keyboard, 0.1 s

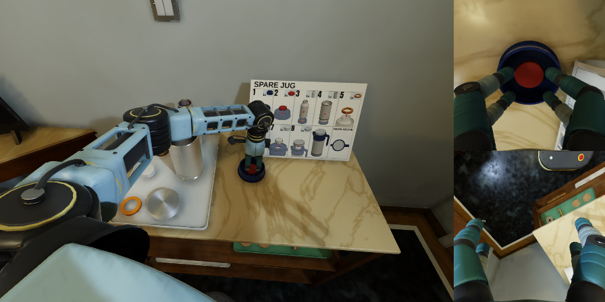R 425 317 10, 0 100 0, -83 0 56, 112, tips 19 -66 131, 19 66 131, -19 66 131, -19 -66 131. L 93 579 462, 0 100 0, 8 0 100, 38, tips 19 27 131, 19 -27 131, -19 -27 131, -19 27 131. Base. Head 34 48. Camera 635, 0 74 67, 100 0 0

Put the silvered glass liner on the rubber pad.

L> r3
